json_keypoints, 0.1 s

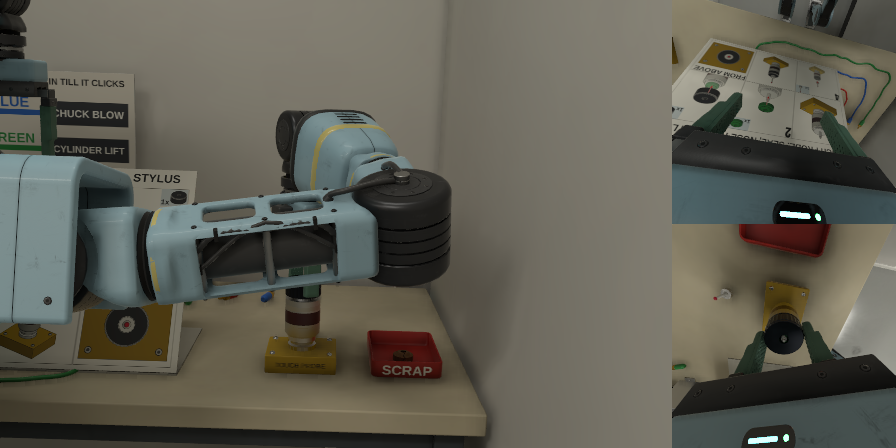R 383 -472 1021, 0 0 -100, -91 -40 0, 50. L 360 -65 1196, 0 0 -100, 0 100 0, 110. Base. Camera -581 -514 1289, 98 0 -18, 0 -100 4
{"right": {"points": [383.4, -472.1, 1141.5, 415.2, -458.2, 1021.4, 351.0, -486.6, 1021.6]}, "left": {"points": [359.9, -64.7, 1315.8, 359.9, 0.2, 1195.7, 360.0, -129.8, 1195.9]}, "base": [0.0, 0.0, 0.000]}

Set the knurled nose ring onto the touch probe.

{"right": {"points": [383.5, -472.3, 1138.5, 413.1, -475.1, 1018.4, 353.1, -469.8, 1018.6]}, "left": {"points": [360.2, -65.0, 1315.9, 360.1, -0.1, 1195.8, 360.3, -130.1, 1196.0]}, "base": [0.1, 0.0, 0.000]}
